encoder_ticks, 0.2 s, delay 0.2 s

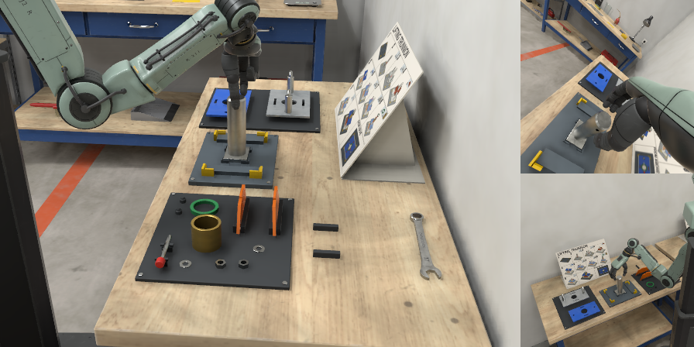R joints -46 14 110 37 -104 -56, 317 424 1021, 1 3 -100, -45 89 2, 60, tips 19 17 148, 31 96 150, 8 96 150, -13 48 79. Torso joints 761. Base. Camera 1004 -673 1512, -43 77 -47, 87 50 1
1527,2206,3299,2466,860,1415,60,19,17,148,31,96,150,8,96,150,-13,48,79,761,0,0,2048

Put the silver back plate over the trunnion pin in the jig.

1524,2236,3332,2476,809,1458,60,19,17,149,31,96,150,8,96,150,-13,48,80,761,0,0,2048
